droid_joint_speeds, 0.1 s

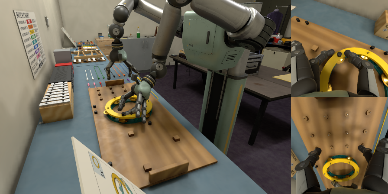R joints 122 35 -121 110 -71 20 -14, 506 -193 937, 0 0 -100, -100 9 0, 100, tips 0 -60 145, 23 100 131, 0 58 147, -23 103 129. L joints 119 -10 -140 117 -72 -35 -35, 583 98 888, 80 21 -56, 28 -96 3, 26, tips 0 22 145, 23 -98 133, 0 -21 147, -23 -101 131. Torso joints 660. Base. Camera 769 685 1239, -39 -81 -43, -90 44 0

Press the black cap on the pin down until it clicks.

[-0.03, 0.00, -0.01, 0.00, 0.02, -0.03, 0.00, 0.20, 0.000, 0.000, 0.000, 0.000, 0.000, 0.000, 0.000, 0.000, 0.000, 0.000, 0.000, 0.000, -0.05, 0.75, 0.45, -0.11, 0.21, 0.40, -0.89, 0.79, 0.000, 0.000, 0.000, 0.000, 0.000, 0.000, 0.000, 0.000, 0.000, 0.000, 0.000, 0.000, 0.013, 0.000, 0.000, 0.00]
